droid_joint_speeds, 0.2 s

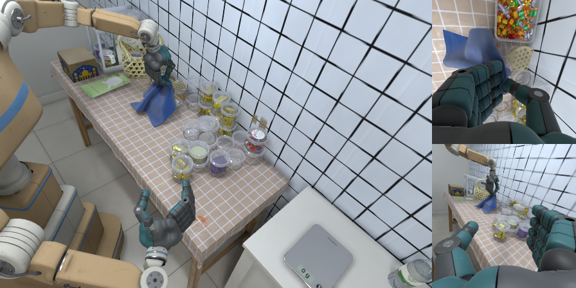R joints 35 13 41 103 -94 -29, 563 -45 227, -4 100 0, 97 4 25, 119, tips 0 -74 180, 43 71 184, 14 71 184, -14 71 184, -43 71 184. L joints -5 71 94 -123 74 50, 421 651 197, 22 21 -95, 67 68 30, 0, tips 0 9 176, 43 -14 183, 14 -14 183, -14 -14 183, -43 -14 183. Torso joints 600. Camera 654 -508 990, 5 68 -73, 99 6 13

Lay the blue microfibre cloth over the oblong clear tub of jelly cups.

[0.00, 0.00, 0.00, 0.00, 0.00, 0.00, 0.23, 0.000, 0.000, 0.000, 0.000, 0.000, 0.000, 0.000, 0.000, 0.000, 0.000, 0.000, 0.000, 0.000, 0.000, 0.000, 0.14, -0.30, -0.26, -0.41, -0.15, -0.17, 1.00, 0.000, 0.000, 0.000, 0.000, 0.000, 0.000, 0.000, 0.000, 0.000, 0.000, 0.000, 0.000, 0.000, 0.000, 0.000, 0.000]
